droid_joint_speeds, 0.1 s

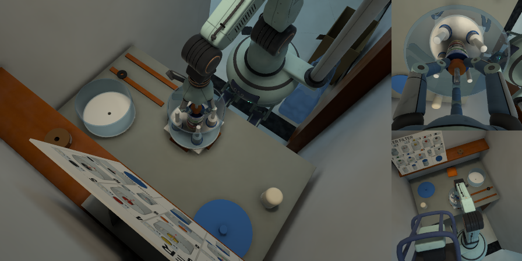R joints 7 -5 118 2 56 -169, 347 -40 153, -1 0 -100, -95 31 1, 31, tips 0 -23 147, 20 12 147, -21 11 147. Torso joints 155. Base. Camera 713 192 916, -36 -22 -91, -62 79 6

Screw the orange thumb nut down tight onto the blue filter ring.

[0.00, 0.00, 0.00, 0.00, 0.00, 0.00, 0.91, 0.000, 0.017, -0.016, -0.026, -0.014, -0.018, 0.029, -0.014, -0.018, 0.000, 0.000, 0.000, 0.00]
